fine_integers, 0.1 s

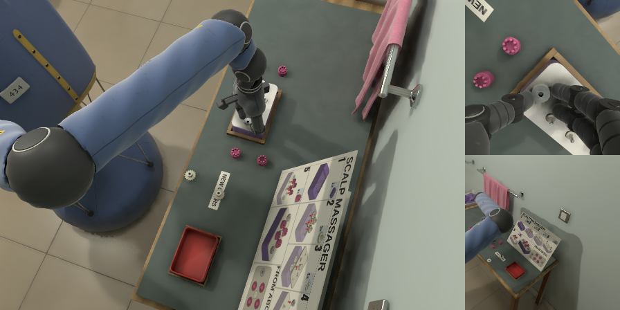R 684 213 85, -1 0 -100, -77 64 1, 22, tips 0 -22 176, 15 21 177, -15 24 178. Camera 942 -239 1114, -23 30 -93, 87 48 -5
68430,21264,8512,13276,-28433,-85,2182,0,-2188,17621,1517,2066,17713,-1517,2423,17823

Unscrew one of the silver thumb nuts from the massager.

68445,21232,8341,13264,-28418,-90,212,0,-494,17065,1517,280,17011,-1517,2414,17748
